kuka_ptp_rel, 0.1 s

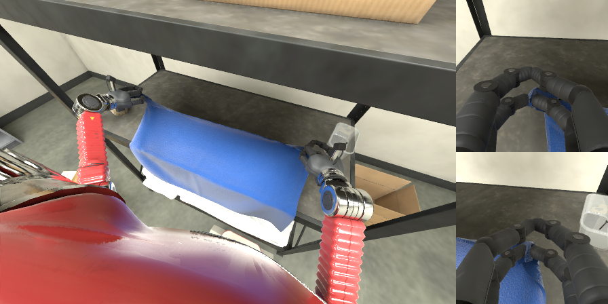R joints -6 0 -16 129 -2 -54 91, 507 -98 1002, 90 25 -36, 26 -97 -2, 0, tips 18 -2 147, 18 6 149, -18 3 145, -18 -13 148. L joints 4 29 46 89 -116 56 -136, 506 673 998, 93 8 -35, 7 -100 -2, 0, tips 18 4 146, 18 -5 148, -18 -9 144, -18 7 143. Torso joints 522. Head 25 54. Camera 85 31 1436, 53 24 -81, 42 -91 0

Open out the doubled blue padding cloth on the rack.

R: PTP_REL {A1 -1.08, A2 0.87, A3 0.56, A4 1.39, A5 3.35, A6 0.49, A7 0.76}
L: PTP_REL {A1 -1.04, A2 -0.03, A3 1.09, A4 1.34, A5 0.29, A6 0.73, A7 -0.07}
